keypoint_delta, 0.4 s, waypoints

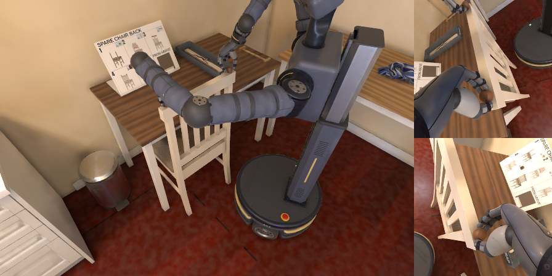R 93 671 1075, 19 98 -3, -97 20 11, 23, tips 14 27 124, 24 64 126, 5 65 126, -10 43 56, -22 41 51. L -191 670 827, -12 98 -15, -58 -19 -79, 23, tips 17 -27 124, 24 -65 125, 6 -65 125, -10 -43 56, -22 -42 51. Base. Camera 1641, -2 74 67, 100 2 0

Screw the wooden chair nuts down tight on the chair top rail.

R512501518451503449505497485t503518494i498491498m500489496r500500500l500500500 L511501485476501564482496500t499482494i499508498m500507497r500500500l500500500 B500500500
